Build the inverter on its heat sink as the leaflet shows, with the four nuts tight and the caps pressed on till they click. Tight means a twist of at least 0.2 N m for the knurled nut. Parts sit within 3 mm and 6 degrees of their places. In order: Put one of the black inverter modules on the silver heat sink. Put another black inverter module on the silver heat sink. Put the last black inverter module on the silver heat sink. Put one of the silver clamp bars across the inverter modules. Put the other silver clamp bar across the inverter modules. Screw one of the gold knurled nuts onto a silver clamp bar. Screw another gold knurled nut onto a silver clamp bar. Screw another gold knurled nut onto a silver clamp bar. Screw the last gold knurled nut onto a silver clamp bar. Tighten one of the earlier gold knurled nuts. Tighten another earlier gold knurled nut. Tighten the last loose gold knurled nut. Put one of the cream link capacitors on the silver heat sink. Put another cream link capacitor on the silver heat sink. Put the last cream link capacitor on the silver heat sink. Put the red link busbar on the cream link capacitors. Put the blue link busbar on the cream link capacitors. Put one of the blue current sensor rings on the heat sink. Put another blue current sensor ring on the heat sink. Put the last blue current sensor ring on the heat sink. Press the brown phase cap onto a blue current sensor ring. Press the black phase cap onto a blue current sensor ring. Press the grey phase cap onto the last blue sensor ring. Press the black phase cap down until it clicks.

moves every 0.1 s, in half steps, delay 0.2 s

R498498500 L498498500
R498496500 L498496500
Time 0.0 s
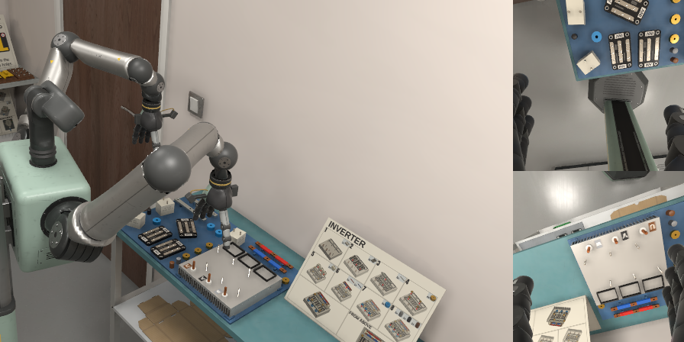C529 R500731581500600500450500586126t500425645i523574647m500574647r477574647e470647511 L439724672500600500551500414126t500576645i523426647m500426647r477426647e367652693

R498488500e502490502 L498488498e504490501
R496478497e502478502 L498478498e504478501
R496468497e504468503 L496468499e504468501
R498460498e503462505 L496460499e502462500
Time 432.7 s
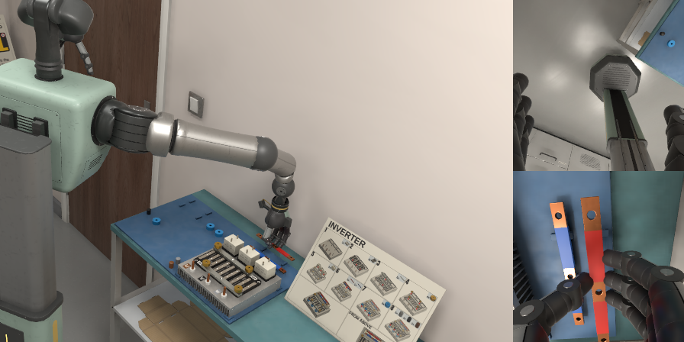C529 R554790652500600500572500569008t500486644i523512647m500512646r477512647e525677597 L368670701499600500594500467126t500576645i523426647m500426647r477426647e300598670

R493488494
R484478487
R474464476
R464454466502500498500
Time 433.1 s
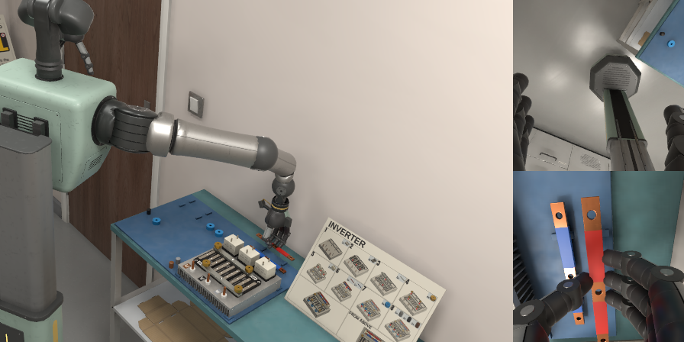C529 R553789652500600500572500570008t500486644i523512647m500512646r477512646e526675594 L368670701499600500594500467126t500576645i523426647m500426647r477426647e300598670

R454448456503500496500
R447446448
R445448448500500498500
R445452450501500496500
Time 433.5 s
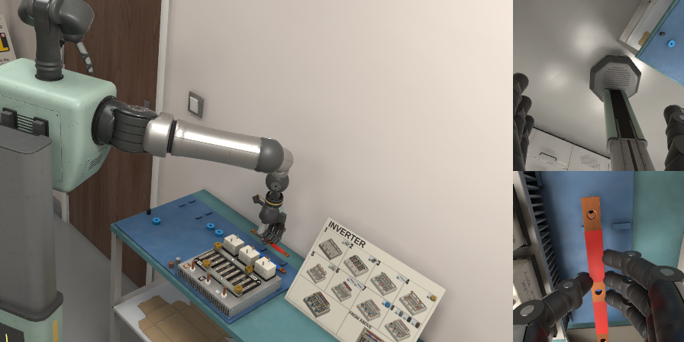C529 R545779644502600501572497570008t500486644i523512647m500512646r477512646e528669578 L368670701499600500594500467126t500576645i523426647m500426647r477426647e300598670

R453468458
R462484466502500500500
R476502477
R488514487500500500500
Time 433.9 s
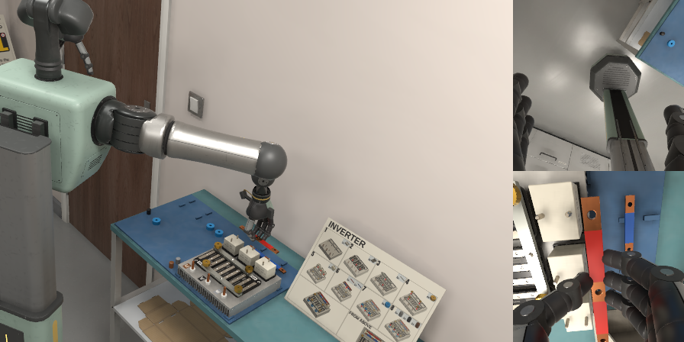C529 R535771634504600502572495570008t500486644i523512647m500512646r477512646e528666565 L368670701499600500594500467126t500576645i523426647m500426647r477426647e300598670

R495514495
R496510499
hold
hold
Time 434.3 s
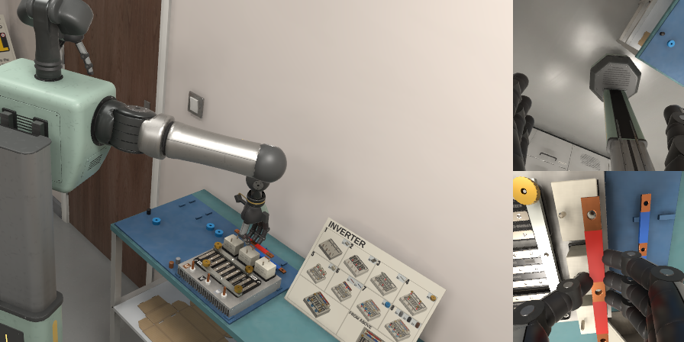C529 R533774632504600503572495569008t500486644i523512647m500512646r477512646e528666565 L368670701499600500594500467126t500576645i523426647m500426647r477426647e300598671

R498496498
hold
hold
hold
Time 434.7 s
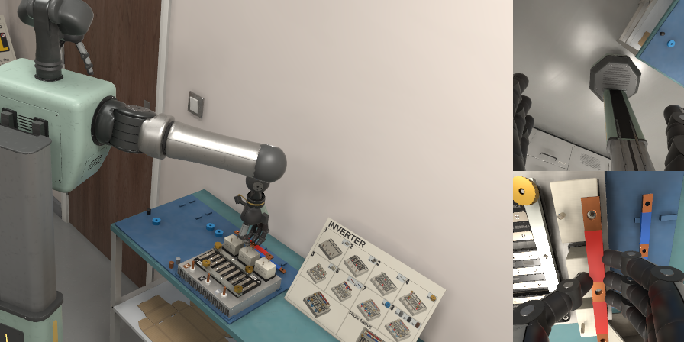C529 R533774631504600503572495570008t500486644i523512647m500512646r477512646e528666565 L368670701499600500594500467126t500576645i523426647m500426647r477426647e300598670

R498498500
hold
R498500500
R498502500
R498506500
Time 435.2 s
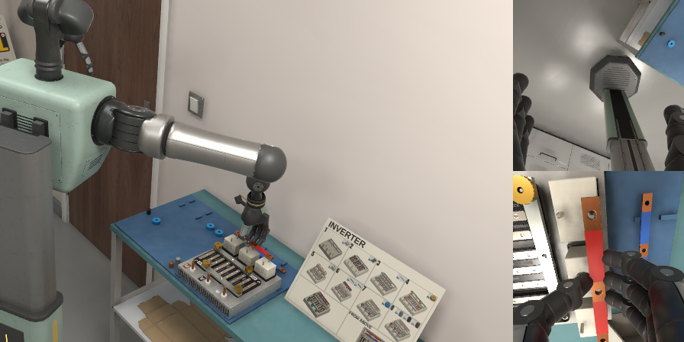C529 R533775632504600503572495569008t500486644i523512647m500512646r477512646e528666565 L368670701499600500594500467126t500576645i523426647m500426647r477426647e300598670

R496508499
R496508499
R498506498
R498504498
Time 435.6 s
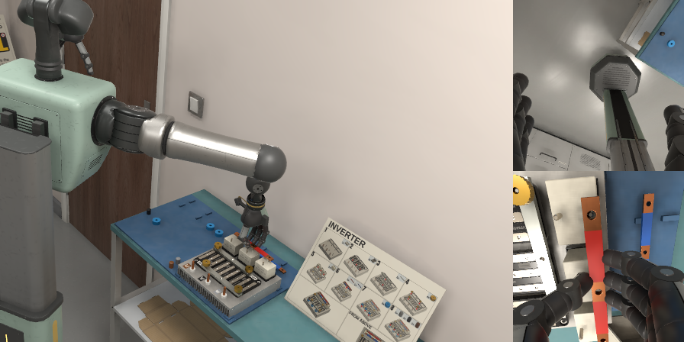C529 R533777632504600503572495570008t500486644i523512647m500512646r477512646e528667566 L368670701499600500594500467126t500576645i523426647m500426647r477426647e300598670

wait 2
Rt500514494i500492497m500492497r500492497
Rt500505498i500497499m500497499r500497499
Rt500499500i500501500m500501500r500501500
hold
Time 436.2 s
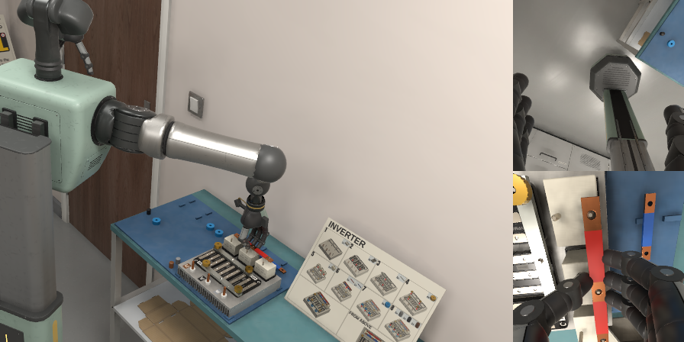C529 R533778632504600503572495570009t500486644i523512647m500512646r477512647e528667566 L368670701499600500594500467126t500576645i523426647m500426647r477426647e300598670

Rt500499500i500501500m500501500
Rt500499500r500501500
Rt500498500i500502500m500501500
Rr500501500
